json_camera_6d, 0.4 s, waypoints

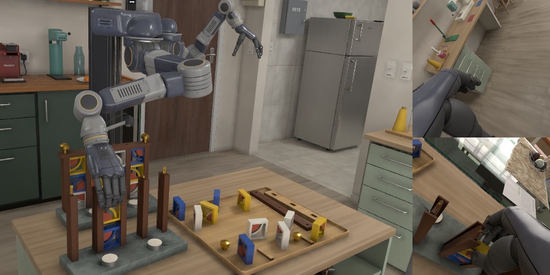R -234 152 1010, -10 95 31, 61 30 -73, 15, tips 15 33 124, 23 63 124, 4 64 122, -12 79 122, -25 84 109. L 188 -384 1903, -8 96 28, -99 -10 6, 96, tips 15 12 123, 21 -106 124, 4 -106 125, -13 -107 122, -28 -104 102. Base. Camera 604, 7 -96 -28
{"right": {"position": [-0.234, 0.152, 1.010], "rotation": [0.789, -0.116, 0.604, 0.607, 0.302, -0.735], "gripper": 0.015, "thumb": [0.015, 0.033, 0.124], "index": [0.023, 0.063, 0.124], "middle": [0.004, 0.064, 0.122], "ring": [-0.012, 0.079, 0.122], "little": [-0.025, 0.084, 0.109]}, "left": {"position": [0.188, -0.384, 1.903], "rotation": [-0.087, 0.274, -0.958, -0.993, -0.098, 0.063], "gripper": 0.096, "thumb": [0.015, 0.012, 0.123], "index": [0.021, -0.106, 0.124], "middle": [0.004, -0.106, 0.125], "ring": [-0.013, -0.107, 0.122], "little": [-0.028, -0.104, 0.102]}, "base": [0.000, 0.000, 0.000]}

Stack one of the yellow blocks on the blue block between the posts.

{"right": {"position": [-0.235, 0.168, 1.015], "rotation": [0.789, -0.114, 0.604, 0.607, 0.300, -0.736], "gripper": 0.001, "thumb": [0.015, 0.047, 0.120], "index": [0.022, 0.056, 0.122], "middle": [0.004, 0.058, 0.120], "ring": [-0.012, 0.078, 0.122], "little": [-0.025, 0.084, 0.108]}, "left": {"position": [0.188, -0.383, 1.903], "rotation": [-0.087, 0.274, -0.958, -0.993, -0.098, 0.063], "gripper": 0.096, "thumb": [0.015, 0.012, 0.123], "index": [0.021, -0.106, 0.124], "middle": [0.004, -0.106, 0.125], "ring": [-0.013, -0.107, 0.122], "little": [-0.028, -0.104, 0.102]}, "base": [0.000, 0.000, 0.000]}
